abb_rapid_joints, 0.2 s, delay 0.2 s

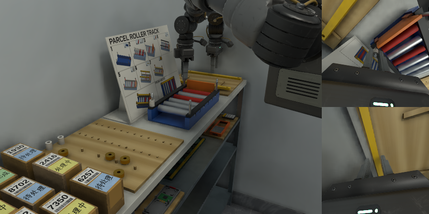R joints 101 21 -132 48 -67 29 -76, 677 -382 879, 2 -7 -100, -27 96 -7, 32. L joints 109 -18 -130 57 -59 39 -136, 593 -47 919, 0 0 -100, -82 58 0, 16. Torso joints 680. Camera -162 825 1247, 66 -64 -38, -70 -72 0
T_ROB_R: MoveAbsJ [100.8,20.6,-132.5,47.5,-67.4,29.1,-76.0], vmax, fine, tool0;
T_ROB_R: g_MoveTo 32.0;
T_ROB_L: MoveAbsJ [108.9,-17.9,-129.7,56.7,-58.9,39.1,-136.0], vmax, fine, tool0;
T_ROB_L: g_MoveTo 15.9;
Set_torso [680.1];

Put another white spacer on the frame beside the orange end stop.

T_ROB_R: MoveAbsJ [100.7,20.5,-132.6,47.2,-67.4,29.3,-76.1], vmax, fine, tool0;
T_ROB_L: MoveAbsJ [107.8,-18.1,-130.1,56.4,-58.4,38.3,-135.8], vmax, fine, tool0;
T_ROB_L: g_MoveTo 8.8;
